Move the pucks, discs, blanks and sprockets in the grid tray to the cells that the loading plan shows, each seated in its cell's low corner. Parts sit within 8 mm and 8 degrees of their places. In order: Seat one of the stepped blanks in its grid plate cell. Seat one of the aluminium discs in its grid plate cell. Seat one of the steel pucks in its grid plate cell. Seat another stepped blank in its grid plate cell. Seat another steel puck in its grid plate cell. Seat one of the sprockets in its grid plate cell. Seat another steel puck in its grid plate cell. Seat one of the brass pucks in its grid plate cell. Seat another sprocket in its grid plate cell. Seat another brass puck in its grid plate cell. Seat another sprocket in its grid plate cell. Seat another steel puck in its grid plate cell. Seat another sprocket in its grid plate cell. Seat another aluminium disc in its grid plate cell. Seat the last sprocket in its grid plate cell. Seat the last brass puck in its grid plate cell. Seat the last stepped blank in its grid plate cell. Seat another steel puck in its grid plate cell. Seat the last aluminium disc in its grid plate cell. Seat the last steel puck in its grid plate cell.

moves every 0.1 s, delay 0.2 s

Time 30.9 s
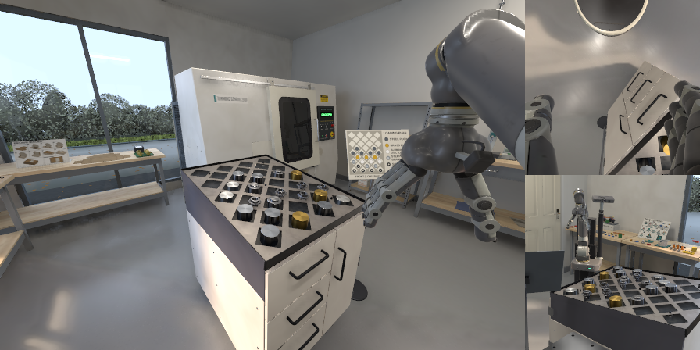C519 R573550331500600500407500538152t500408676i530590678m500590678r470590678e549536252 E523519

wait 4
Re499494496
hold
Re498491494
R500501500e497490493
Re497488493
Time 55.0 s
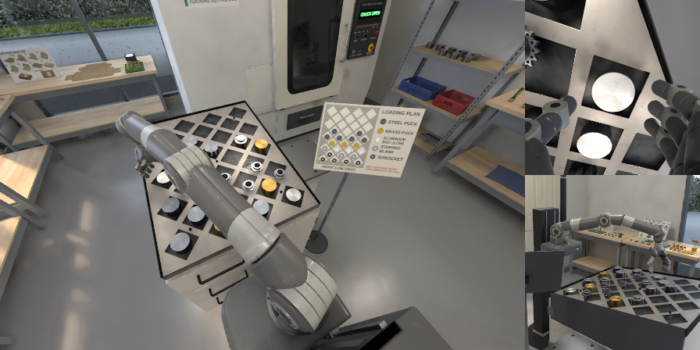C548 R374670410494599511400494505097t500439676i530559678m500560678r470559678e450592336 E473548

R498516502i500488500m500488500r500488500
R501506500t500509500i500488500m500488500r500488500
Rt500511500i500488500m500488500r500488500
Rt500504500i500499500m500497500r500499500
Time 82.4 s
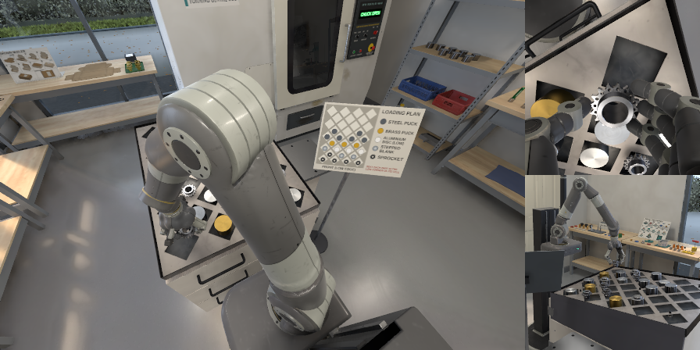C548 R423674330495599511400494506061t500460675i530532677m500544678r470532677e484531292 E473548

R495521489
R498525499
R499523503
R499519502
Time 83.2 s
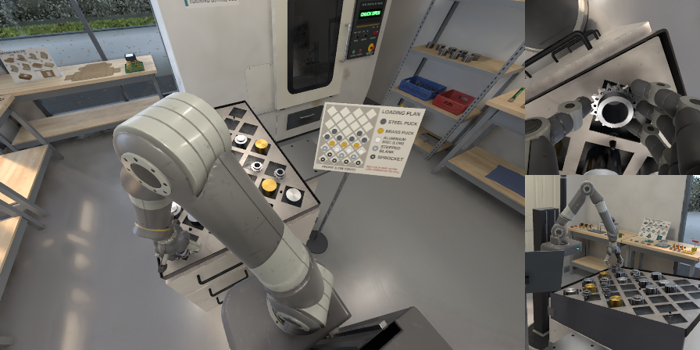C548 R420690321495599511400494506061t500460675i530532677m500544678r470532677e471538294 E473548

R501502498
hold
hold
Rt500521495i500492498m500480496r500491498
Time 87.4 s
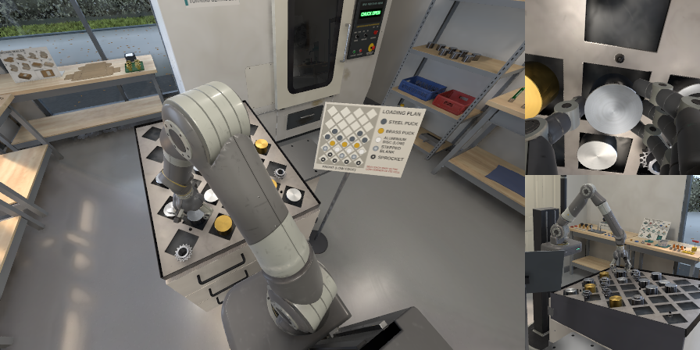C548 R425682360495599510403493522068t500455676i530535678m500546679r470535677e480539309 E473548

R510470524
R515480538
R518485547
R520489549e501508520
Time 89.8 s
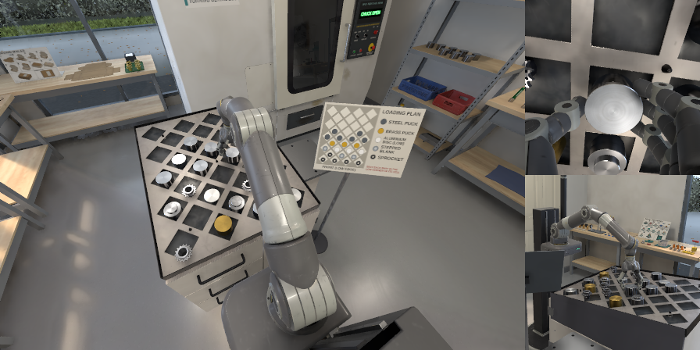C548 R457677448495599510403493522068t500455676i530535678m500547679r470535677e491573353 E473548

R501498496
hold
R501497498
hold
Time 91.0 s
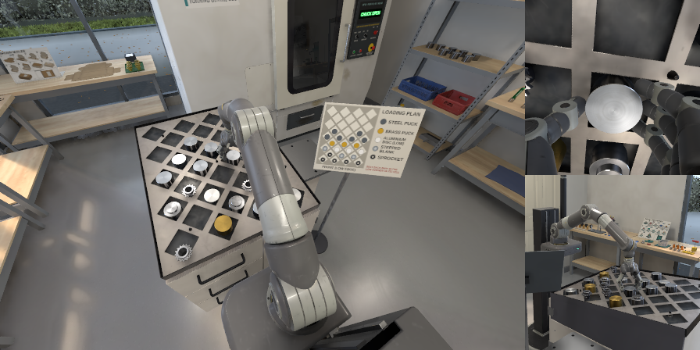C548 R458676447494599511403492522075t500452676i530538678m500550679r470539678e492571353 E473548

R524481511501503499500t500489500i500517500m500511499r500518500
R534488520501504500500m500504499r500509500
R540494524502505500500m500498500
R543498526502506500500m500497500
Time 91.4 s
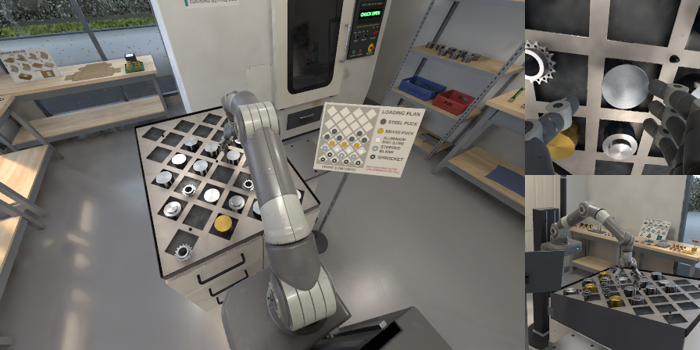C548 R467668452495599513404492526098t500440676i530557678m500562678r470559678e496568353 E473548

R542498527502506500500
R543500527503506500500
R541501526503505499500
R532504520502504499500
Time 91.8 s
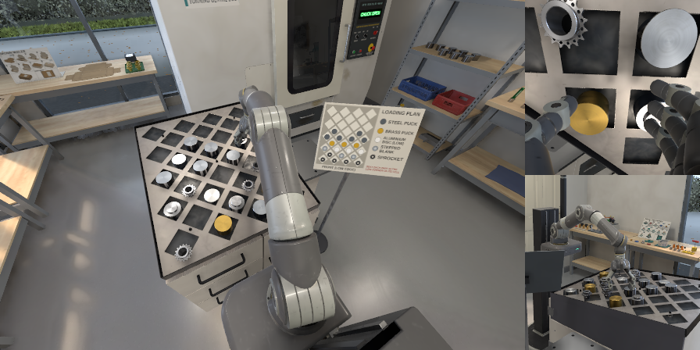C548 R484667462496599516406491534096t500440676i530558678m500559678r470559678e501573357 E473548

R521508514501503500500
R510506508501502500500
hold
hold
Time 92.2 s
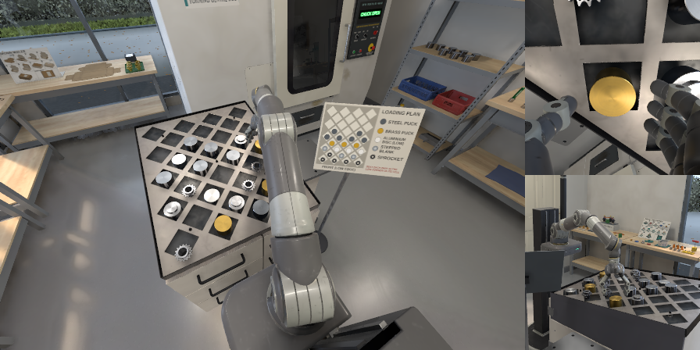C548 R496669470498598518408491539096t500440676i530558678m500559678r470559678e507580361 E473548

hold
R498514502t500504500i500496500m500496500r500496500
R496526503t500511500i500488500m500488500r500488500
R496524502t500511500i500488500r500488500
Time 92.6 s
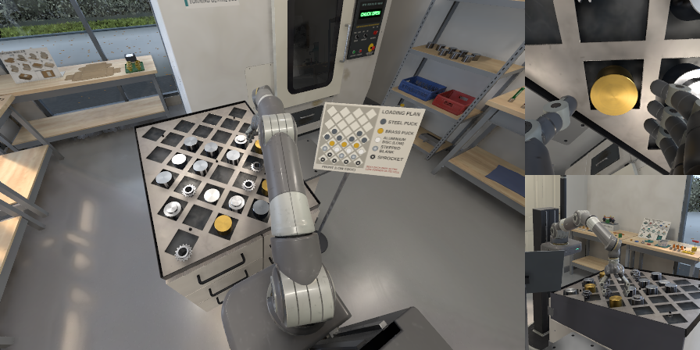C548 R496670471498598519408491539096t500440676i530558678m500559678r470559678e507581362 E473548

R498513502t500509500i500488500m500488500r500488500
R500505500t500511500i500488500m500488500r500488500
Rt500511500i500488500m500488500r500488500
Rt500498500i500489500m500501500r500488500
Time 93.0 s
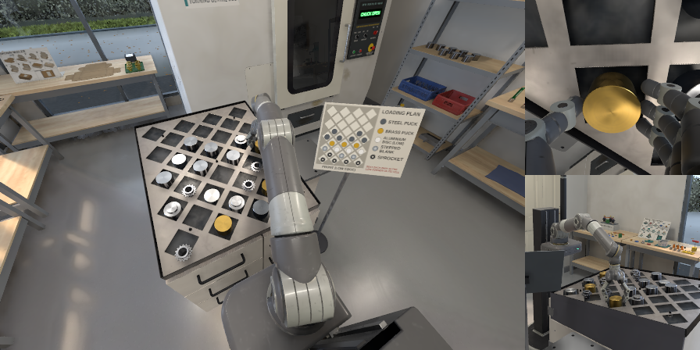C548 R495679472498598518408491539071t500451676i530542678m500545678r470543678e506586364 E473548

Rt500510498i500498499m500494498r500498499
Rt500522495i500496498m500487497r500496498
R500500500t500532492i500492497m500482497r500492497
R499498500t500529493i500491498r500490498
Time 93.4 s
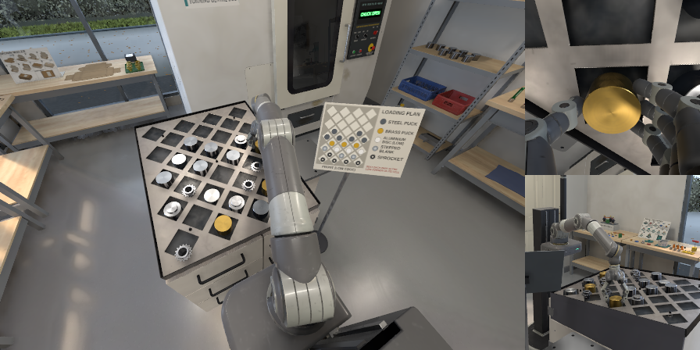C548 R495679472498598518408491539070t500452676i530535678m500545678r470536678e507586364 E473548

R499496500t500531493i500488498m500478497r500487498
R499494500t500530493
R499487500
R499479500r500488497
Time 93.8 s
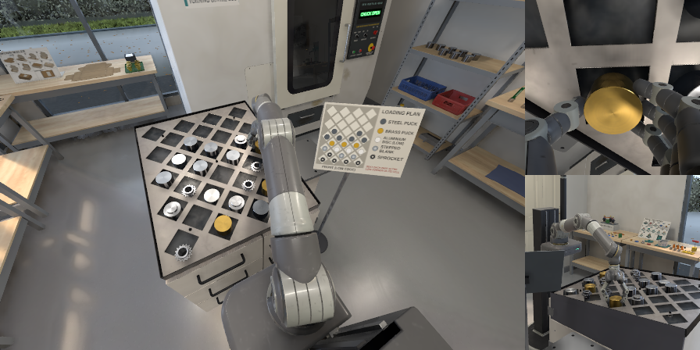C548 R495679471498598518408491539068t500454675i530534677m500546678r470535678e507585363 E473548

R499468501t500531492m500479496
R499460498
R492458487
R482467475
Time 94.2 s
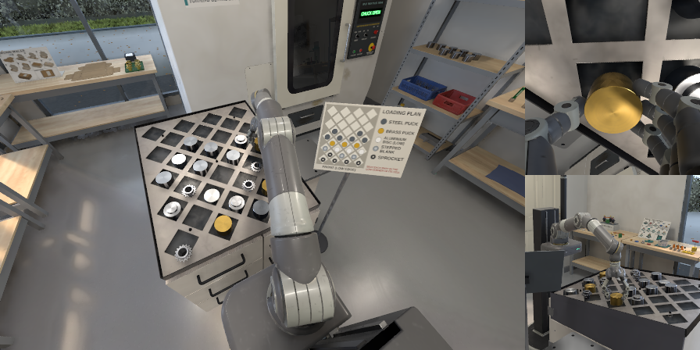C548 R495670471498598518408491539068t500455676i530534678m500546679r470536678e507582362 E473548

R471479465
R465490460
R464495458
R465495458
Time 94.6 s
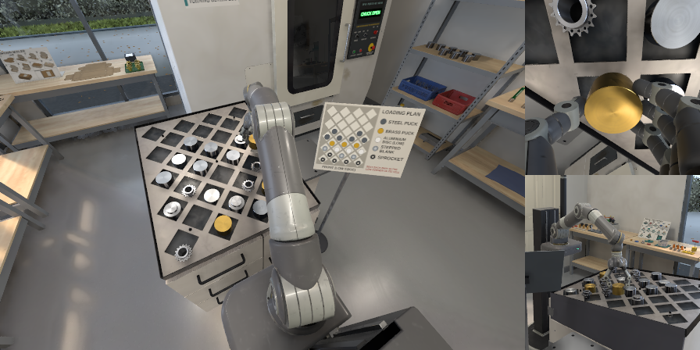C548 R484663458498598518408491539068t500455676i530534678m500546679r470536678e502566352 E473548

R465494458
R464495458
R464496458
R465496458
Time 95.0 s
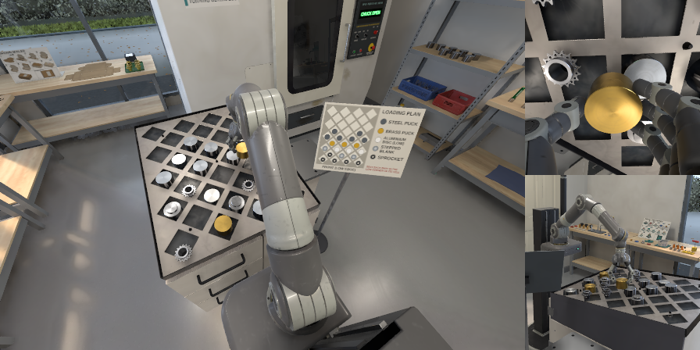C548 R470664442498598519408491539068t500455676i530534678m500546679r470536678e497557343 E473548

R465495459
R466496461
R472502469
R481509479e487500493
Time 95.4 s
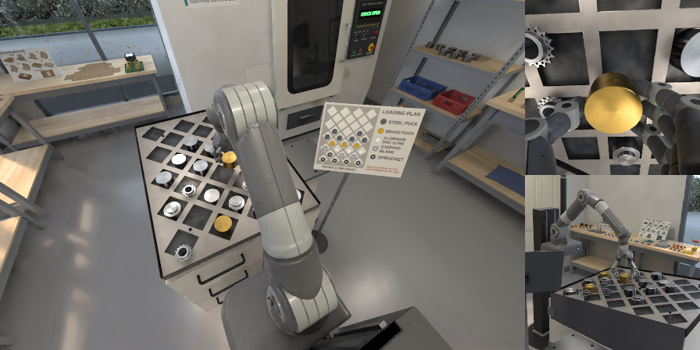C548 R454665424498598519408491539068t500455676i530534678m500546679r470536678e490549333 E473548

R492516491
R498519499
R501518502
R500514501
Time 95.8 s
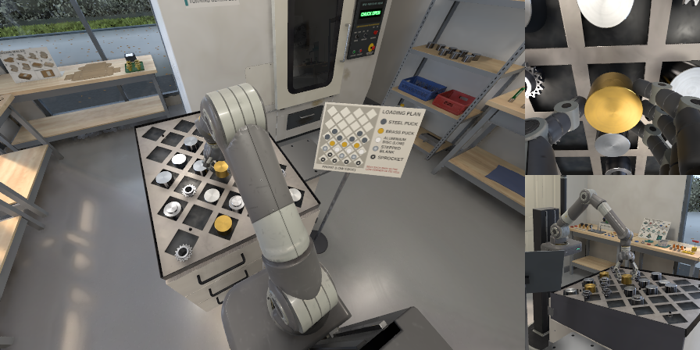C548 R447672417499598518408491539068t500455676i530534678m500546679r470536678e485549330 E473548

R501509497
R502504494
R504500494
R503498496
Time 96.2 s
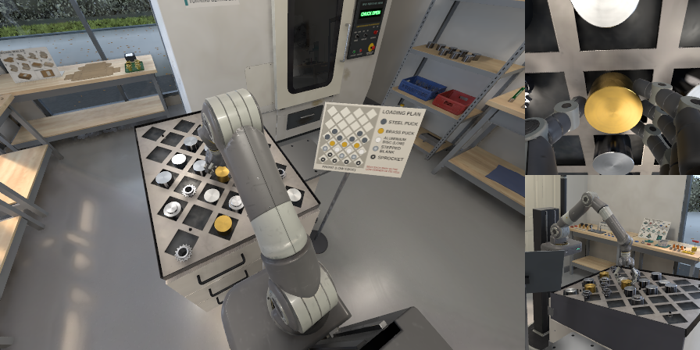C548 R447681417498598518408491539068t500455676i530534678m500546679r470536678e483553333 E473548

R502497497
hold
hold
R502501498t500516498i500494499m500489499r500494499
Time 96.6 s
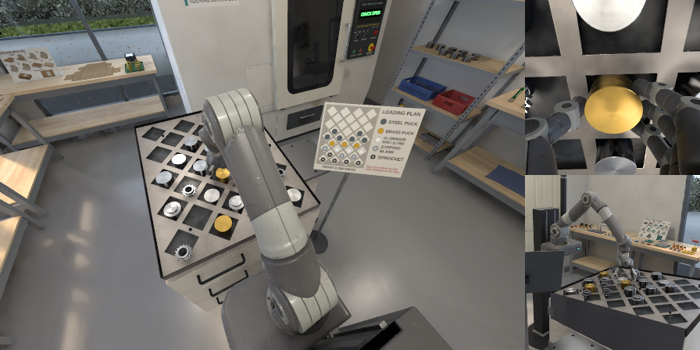C548 R447682417498598519408490539068t500455676i530535678m500546679r470536678e483553333 E473548

Rt500499500i500499500m500499500r500499500
R501499498t500499500i500502500m500502500r500502500
R501497498t500498500i500503500m500502500r500503500
R502486497t500497500i500504500m500503500r500503500
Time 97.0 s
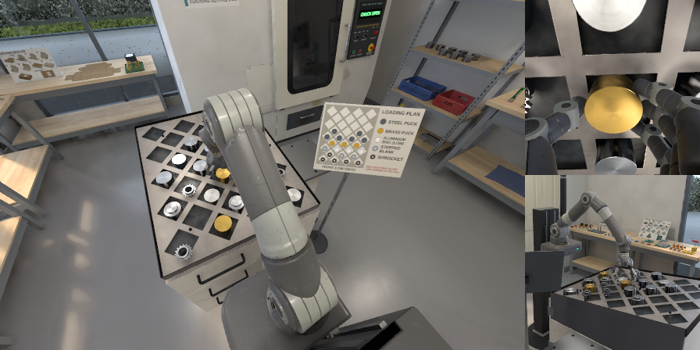C548 R447682417497598519408490539072t500453676i530536678m500548679r470537678e483553334 E473548

R501475495t500492500i500512500m500507500r500512500
R491475489499504500500t500488500i500519500m500513500r500518500
R479483482498509501500t500492500i500515500m500508499r500515500
R467491477497512502500m500501499r500507500
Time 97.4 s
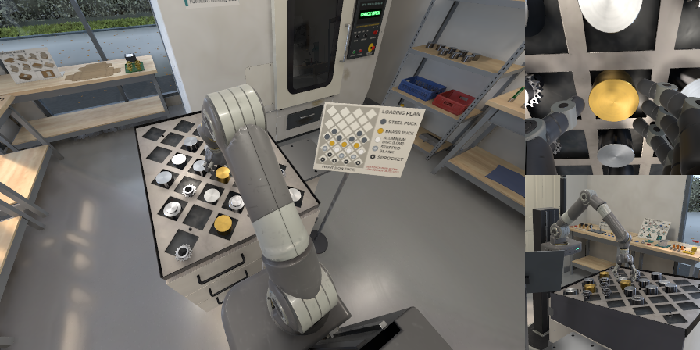C548 R445673415498598518409490541086t500446676i530548678m500556679r470549678e483549329 E473548

R460495473497515503500r500502500
R458498472497516503500
R457500472497516503500
R457501472497516504500m500499500
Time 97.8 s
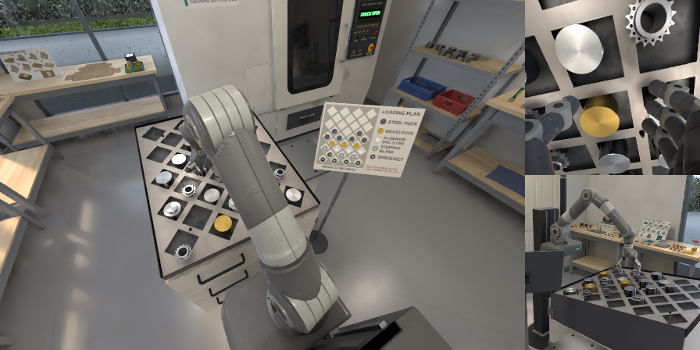C548 R429670403498599515421489560091t500442676i530555678m500557678r470556678e476548323 E473548

R460502473497515504500
R468507479497512503500
R477511487498508502500
R489508494499504502500
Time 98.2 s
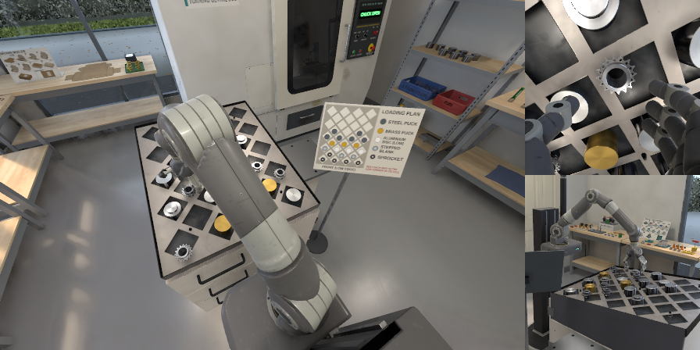C548 R414671393496599512436488576091t500442676i530555678m500557678r470556678e470550320 E473548

hold
R501499500
hold
R499503500t500504500i500496500m500496500r500496500
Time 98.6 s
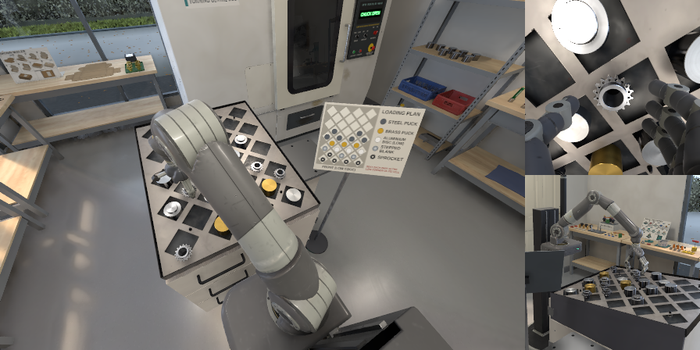C548 R409674390495599511440488579091t500442676i530556678m500556678r470556678e466552319 E473548

R499514502t500512500i500488500m500488500r500488500
R499525504i500488500m500488500
R499523503t500512500i500488500m500488500r500488500
R499514502t500512500i500488500m500488500r500488500
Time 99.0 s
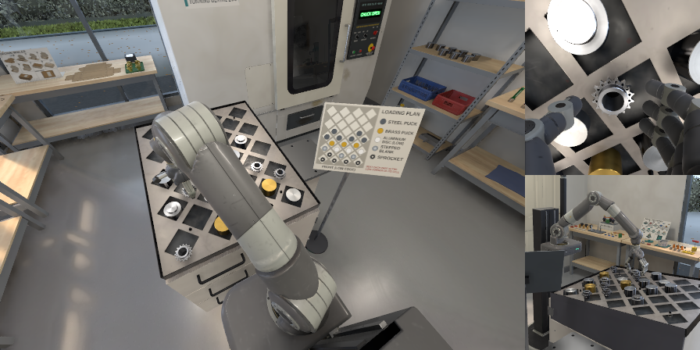C548 R409680391495599510440488579073t500451676i530546678m500547678r470547678e464555321 E473548

R501506500t500512500i500488500m500488500r500488500
Rt500504499i500499499m500498499r500499499
Rt500514496i500497498m500491498r500497498
R500501501t500525493i500493498m500485497r500492498
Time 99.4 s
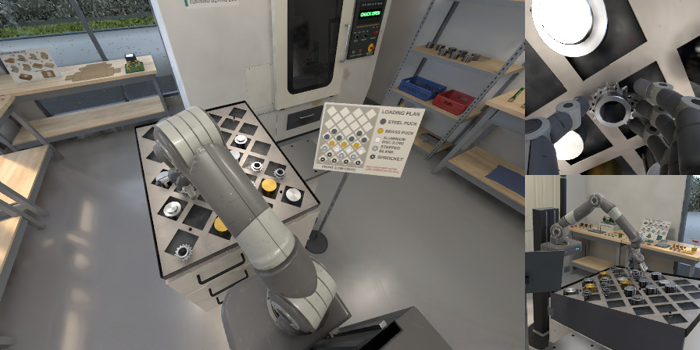C548 R409683391494599511440488579063t500457676i530535678m500543679r470535678e464557323 E473548

Rt500528492i500489498m500482497r500489498
R500499501t500528492i500488498m500476496r500488498
R500497500t500528492m500474495r500488497
R500492500
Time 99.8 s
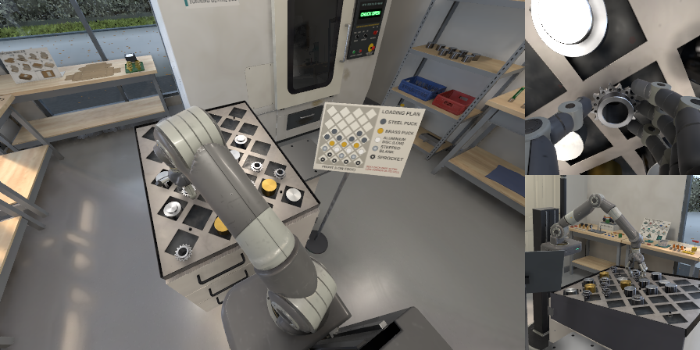C548 R409684391494599511440488579061t500460675i530532677m500545678r470533677e464557323 E473548

R500485500
R500474500
R502468498
R507471487500501500500
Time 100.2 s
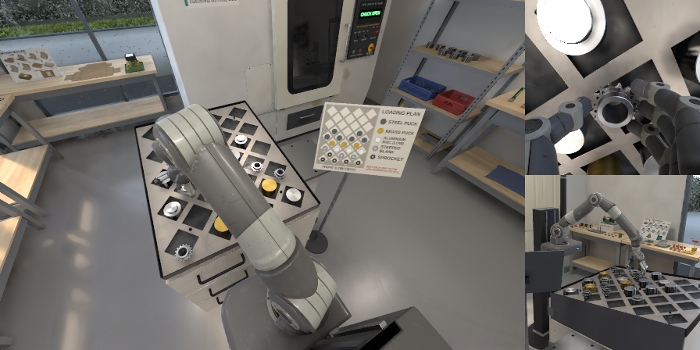C548 R409679391494599511440488579061t500460675i530532677m500544678r470532677e465555322 E473548

R513481474500503500500
R517491464500505500500
R521499457499505500500
R523503455499505500500
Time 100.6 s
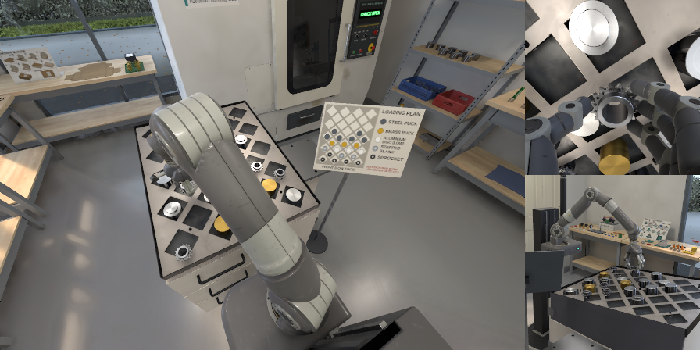C548 R413669384494599511443487581061t500460675i530532677m500544678r470532677e470547315 E473548

R523504455499506500500
R522505455499506500500
R521507457499505500500
R517511466499504500500
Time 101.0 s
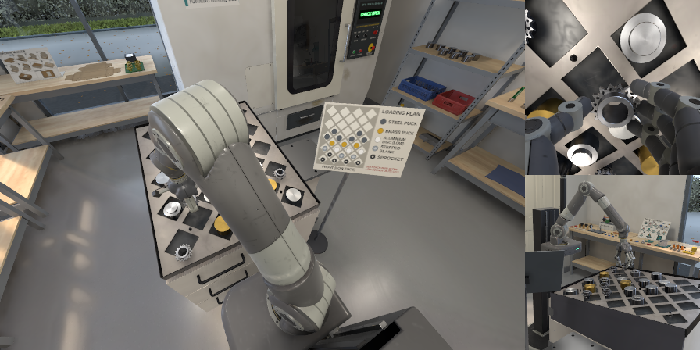C548 R423670364494599511450488586061t500460675i530532677m500544678r470532677e477538303 E473548

R512516478499503500500
R505521491
R500525499
R499524502
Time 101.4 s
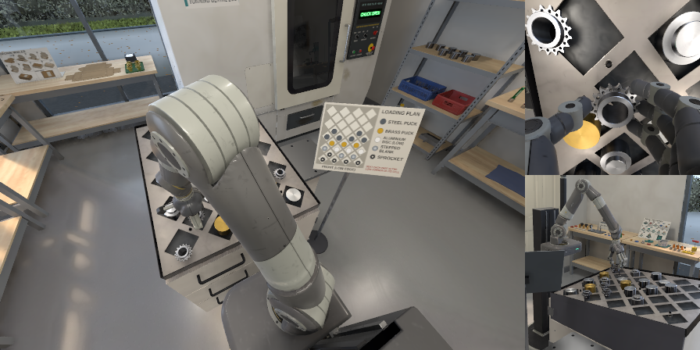C548 R429678351494599511455488589061t500460675i530531677m500544678r470532677e479535298 E473548

R500520502
R501514498
R502510495
R502506495
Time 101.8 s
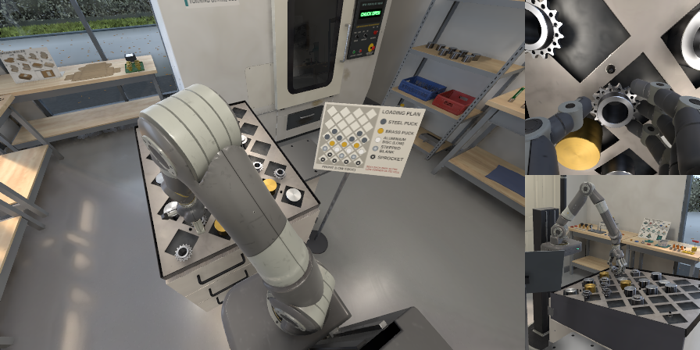C548 R429687351495599510455489589061t500460675i530531677m500544678r470532677e474539302 E473548

R502504497
hold
hold
hold
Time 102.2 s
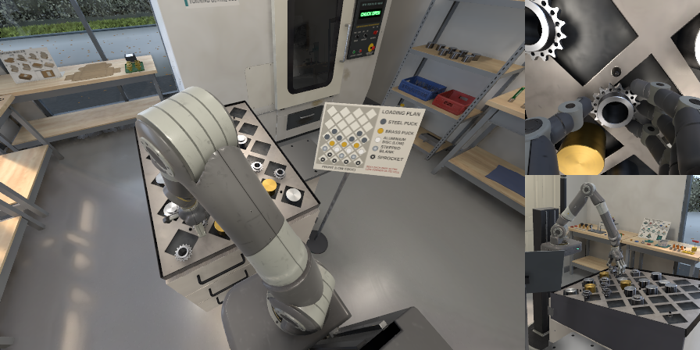C548 R429689350494599511455488589061t500461675i530532677m500544678r470532677e473539302 E473548

R501501499t500514498i500495499m500487499r500494499
Rt500500501i500499500m500499500r500499500
R501500499t500499500i500501500m500501500r500501500
R501497499t500498500i500503500m500503500r500503500
R502485497t500497499i500504500m500503500r500504500
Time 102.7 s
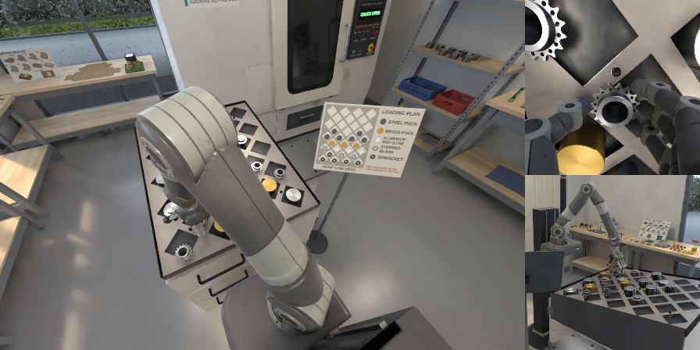C548 R429689350494599511455488589064t500458676i530533677m500546678r470534677e473539302 E473548

R505473496t500492500i500513500m500507500r500512500e515486482
R516473497t500484500i500521501m500515500r500520501e521485483
R529482499t500484501i500520501m500514500r500520501e526486490
R543491502t500488500m500507499r500513500e528487495
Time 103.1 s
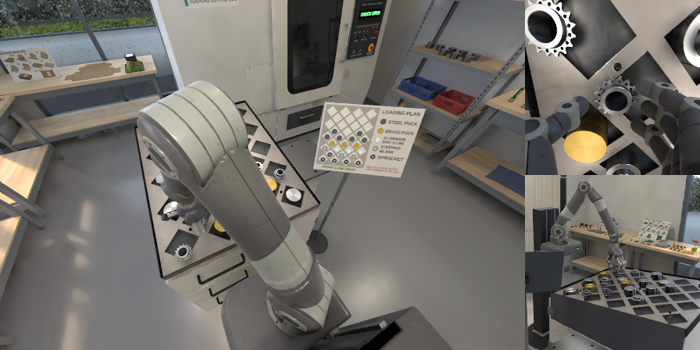C548 R433680349494599511455488589080t500451676i530545678m500554678r470546678e480534297 E473548

R550498501m500499500e527489498
R542505501m500497500
R528509501500500499500i500501500
R514507502
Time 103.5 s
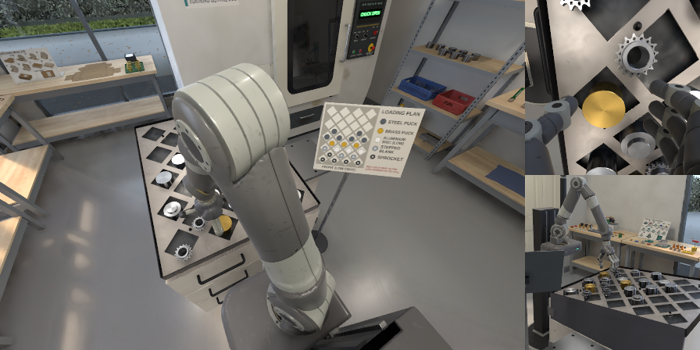C548 R451679349494599511455488589097t500440676i530557678m500560678r470558678e490530296 E473548

hold
hold
hold
R499513501t500504500i500496500m500496500r500496500
